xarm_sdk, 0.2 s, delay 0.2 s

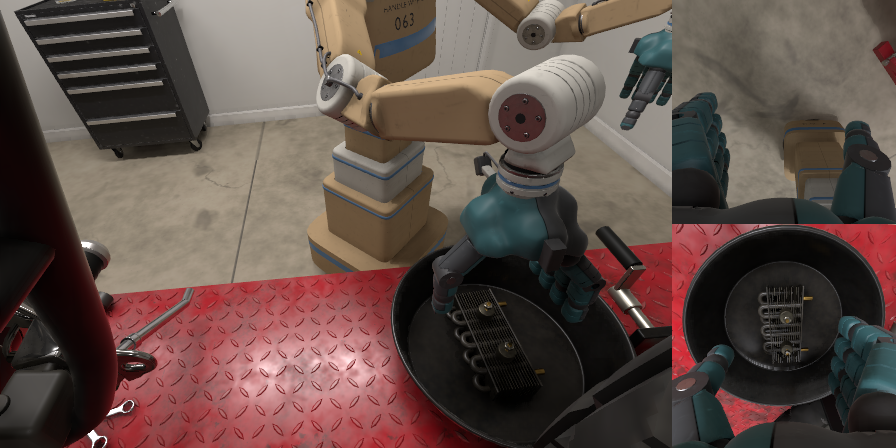R 630 -563 142, 10 -1 -99, 69 72 7, 134, tips 0 -81 180, 43 78 184, 14 78 184, -14 78 184, -43 78 184. L 661 242 105, 0 0 -100, 0 -100 0, 156, tips 0 97 180, 43 -93 183, 14 -93 183, -14 -93 183, -43 -93 183. Camera 671 -911 559, -52 51 -69, 74 66 -8
right.set_servo_cartesian([629.7, -563.3, 142.5, 176.3, 4.6, 135.8])
right.set_gripper_position(726)
right.move_thumb(0.0, -81.2, 180.3)
right.move_index(42.7, 78.2, 183.8)
right.move_middle(14.2, 78.2, 183.8)
right.move_ring(-14.2, 78.2, 183.8)
right.move_little(-42.7, 78.2, 183.8)
left.set_servo_cartesian([661.1, 241.6, 105.1, -179.9, 0.2, 0.0])
left.set_gripper_position(850)
left.move_thumb(0.0, 96.6, 180.2)
left.move_index(42.7, -93.4, 183.4)
left.move_middle(14.2, -93.4, 183.4)
left.move_ring(-14.2, -93.4, 183.4)
left.move_little(-42.7, -93.4, 183.4)

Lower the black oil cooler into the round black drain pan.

right.set_servo_cartesian([626.2, -559.0, 188.3, 176.0, 7.4, 135.9])
right.set_gripper_position(818)
right.move_thumb(0.0, -91.2, 180.2)
right.move_index(42.7, 88.5, 183.7)
right.move_middle(14.2, 88.5, 183.7)
right.move_ring(-14.2, 88.5, 183.7)
right.move_little(-42.7, 88.5, 183.7)
left.set_servo_cartesian([661.5, 241.7, 104.9, -179.8, 0.1, 0.0])
